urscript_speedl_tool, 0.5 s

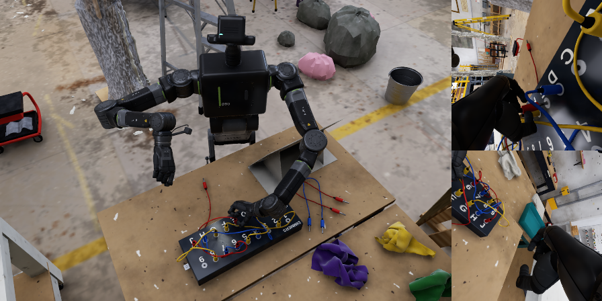R -265 1030 715, -38 91 -18, 41 0 -91, 17, tips 17 25 107, 17 70 108, 6 43 75, -10 40 67, -22 39 60. L 2 1264 663, -53 78 -34, 55 0 -84, 9, tips 18 -30 107, 18 -64 108, 6 -43 74, -10 -41 66, -21 -39 59. Base. Camera 1365, -2 77 64, 100 3 0

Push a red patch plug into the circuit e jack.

speedl(in_tool([-0.001, 0.000, 0.001, 0.00, 0.00, 0.00]), a=5) # right
rq_move(210) # right
set_thumb([0.000, 0.000, 0.000]) # right
set_index([0.000, 0.000, 0.000]) # right
set_middle([0.000, 0.000, 0.000]) # right
set_ring([0.000, 0.000, 0.000]) # right
set_little([0.000, 0.000, 0.000]) # right
speedl(in_tool([0.001, 0.000, -0.001, 0.00, 0.00, 0.00]), a=5) # left
rq_move(238) # left
set_thumb([-0.002, 0.010, 0.000]) # left
set_index([0.002, 0.019, 0.000]) # left
set_middle([0.000, 0.000, 0.000]) # left
set_ring([0.000, 0.000, 0.000]) # left
set_little([0.000, 0.000, 0.000]) # left
set_base([0.000, 0.000, 0.000])
